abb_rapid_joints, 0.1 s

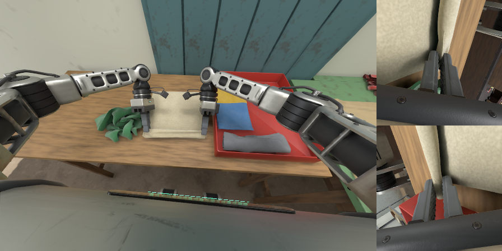R joints 63 9 -81 59 101 -107 -38, 363 -35 828, -71 3 -71, 71 4 -71, 11. L joints 66 37 -88 75 108 -104 -49, 354 196 828, -70 -12 -70, -71 2 70, 6. Torso joints 410. Base. Head 5 58. Camera 108 6 1269, 53 5 -85, 9 -100 0
T_ROB_R: MoveAbsJ [63.2,8.7,-81.2,59.2,101.2,-107.5,-38.1], vmax, fine, tool0;
T_ROB_R: g_MoveTo 11.4;
T_ROB_L: MoveAbsJ [65.9,36.8,-87.8,75.4,108.2,-103.6,-48.5], vmax, fine, tool0;
T_ROB_L: g_MoveTo 5.6;
Set_torso [410.0];
Set_base [0.0,0.0,0.0];
Set_head [5.1,57.9];

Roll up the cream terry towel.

T_ROB_R: MoveAbsJ [64.4,6.0,-81.3,53.0,100.4,-108.9,-42.0], vmax, fine, tool0;
T_ROB_R: g_MoveTo 8.4;
T_ROB_L: MoveAbsJ [66.4,35.2,-87.8,72.6,107.7,-104.8,-49.7], vmax, fine, tool0;
T_ROB_L: g_MoveTo 4.7;
